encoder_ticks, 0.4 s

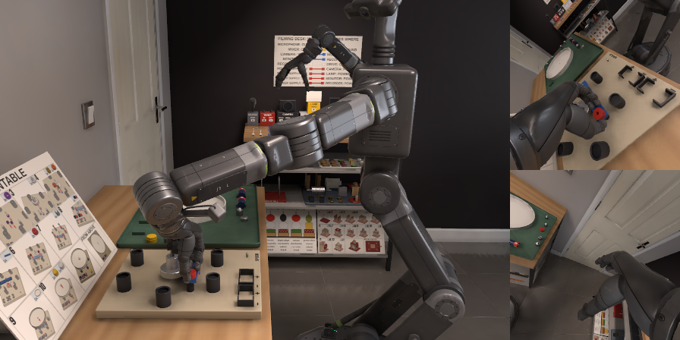R joints 78 88 -36 135 -88 95 -133, 305 -329 353, 0 0 -100, 100 0 0, 96, tips 15 -12 123, 21 106 124, 4 106 125, -13 107 122, -28 104 102. L joints 71 64 -85 24 127 -101 -129, 361 617 69, 0 0 -100, -5 100 0, 31, tips 19 -23 124, 24 -69 125, 6 -69 124, -10 -42 57, -22 -41 52. Torso joints 361. Base. Camera 39 1368 524, 23 -93 -28, -97 -24 1
2940,3044,1640,3584,1050,3128,529,96,15,-12,123,21,106,124,4,106,125,-13,107,122,-28,104,102,2852,2778,1077,2319,3495,902,576,31,19,-23,124,24,-69,125,6,-69,124,-10,-42,57,-22,-41,52,361,0,0,2048

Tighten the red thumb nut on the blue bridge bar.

2940,3044,1640,3584,1050,3128,529,96,15,-12,123,21,106,124,4,106,125,-13,107,122,-28,104,102,2852,2780,1077,2321,3495,903,578,40,16,-19,124,24,-74,126,6,-74,125,-10,-41,64,-22,-40,58,361,0,0,2048
